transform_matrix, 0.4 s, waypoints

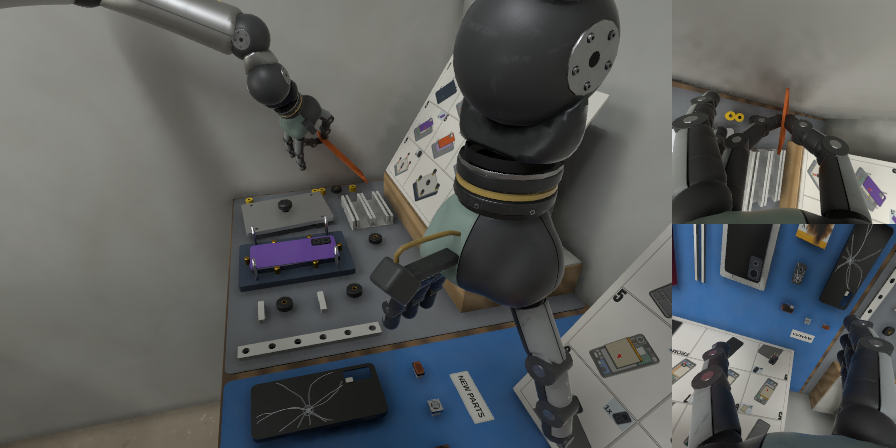R 398 -220 193, 0 0 -100, 0 100 0, 126, tips 0 -75 145, 23 74 147, 0 74 147, -23 74 147. L 655 417 149, 65 35 -68, 76 -26 59, 0, tips 0 8 144, 23 -78 145, 0 -7 146, -23 -78 145. Base. Camera 188 -349 464, 46 71 -53, 82 -57 -5
right matrix: -1.000 0.000 -0.002 0.398 0.000 1.000 0.000 -0.220 0.002 0.000 -1.000 0.193; gripper: 0.126; thumb: 0.000 -0.075 0.145; index: 0.023 0.074 0.147; middle: 0.000 0.074 0.147; ring: -0.023 0.074 0.147
left matrix: -0.029 0.762 0.646 0.655 0.901 -0.259 0.347 0.417 0.432 0.593 -0.680 0.149; gripper: 0.000; thumb: 0.000 0.008 0.144; index: 0.023 -0.078 0.145; middle: 0.000 -0.007 0.146; ring: -0.023 -0.078 0.145
base: 0.000 0.000 0.000

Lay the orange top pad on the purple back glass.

right matrix: -1.000 0.000 -0.003 0.398 0.000 1.000 0.001 -0.220 0.003 0.001 -1.000 0.193
left matrix: -0.233 0.766 0.599 0.623 0.971 0.147 0.190 0.402 0.057 0.626 -0.778 0.233; thumb: 0.000 -0.007 0.137; middle: 0.000 0.019 0.131
